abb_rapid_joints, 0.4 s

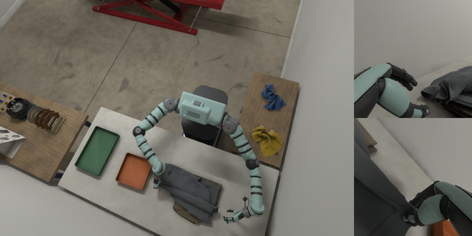R joints 102 52 -78 88 -148 77 -132, 694 -115 41, 9 0 -100, 100 0 9, 0, tips 13 32 105, 18 43 105, 3 41 105. L joints 59 60 -7 50 143 -79 -13, 689 394 84, 17 -72 -68, -86 24 -46, 40, tips 13 -13 104, 18 -66 105, 4 -66 105. Torso joints 112. Base. Camera 643 181 1580, -30 -22 -93, -37 92 -10
T_ROB_R: MoveAbsJ [101.6,51.7,-77.8,88.4,-147.5,77.1,-132.4], vmax, fine, tool0;
T_ROB_R: g_MoveTo 0.0;
T_ROB_R: Set_thumb [13.0,32.3,105.4];
T_ROB_R: Set_index [17.9,43.4,105.3];
T_ROB_R: Set_middle [2.8,40.7,104.8];
T_ROB_L: MoveAbsJ [59.1,60.3,-7.2,49.9,142.8,-78.6,-12.7], vmax, fine, tool0;
T_ROB_L: g_MoveTo 40.3;
T_ROB_L: Set_thumb [12.6,-13.0,104.4];
T_ROB_L: Set_index [17.5,-65.7,105.3];
T_ROB_L: Set_middle [3.6,-66.0,105.1];
Set_torso [112.0];
Set_base [0.0,0.0,0.0];

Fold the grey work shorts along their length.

T_ROB_R: Set_thumb [17.7,68.8,83.7];
T_ROB_R: Set_index [15.9,21.6,92.5];
T_ROB_R: Set_middle [4.1,29.8,98.3];
T_ROB_L: MoveAbsJ [63.3,56.9,-5.9,45.2,143.9,-85.2,-22.9], vmax, fine, tool0;
T_ROB_L: g_MoveTo 40.6;
T_ROB_L: Set_thumb [12.6,-12.5,104.6];
T_ROB_L: Set_index [17.5,-65.9,105.2];
T_ROB_L: Set_middle [3.6,-66.0,104.8];
Set_base [-0.2,0.0,0.0];
